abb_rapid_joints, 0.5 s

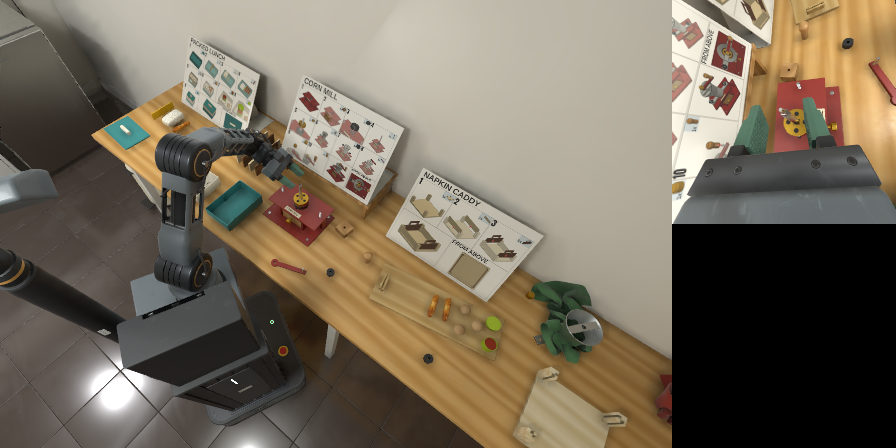R joints 44 25 108 -61 72 -40, 257 -404 208, -64 -55 -54, -57 81 -15, 45. Torso joints 530. Base. Camera -450 -164 1121, 45 -27 -85, -43 -90 5
MoveAbsJ [43.5,25.0,107.7,-61.5,72.2,-39.8], vmax, fine, tool0;
g_MoveTo 44.8;
Set_torso [530.0];
Set_base [0.0,0.0,0.0];

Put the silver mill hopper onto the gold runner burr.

MoveAbsJ [52.5,23.5,103.7,-64.7,75.2,-16.3], vmax, fine, tool0;
Set_base [0.1,0.0,0.0];
